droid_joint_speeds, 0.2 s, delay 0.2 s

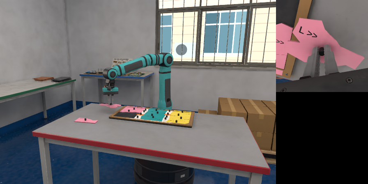R joints 36 -4 108 0 77 111, 505 -320 69, -1 0 -100, 56 -83 0, 11. Base. Camera 1852 340 477, -93 -31 -21, -31 95 0

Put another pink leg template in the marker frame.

[-0.43, -0.09, 0.12, 0.00, -0.03, 0.32, 1.00, 0.000, 0.000, 0.00]
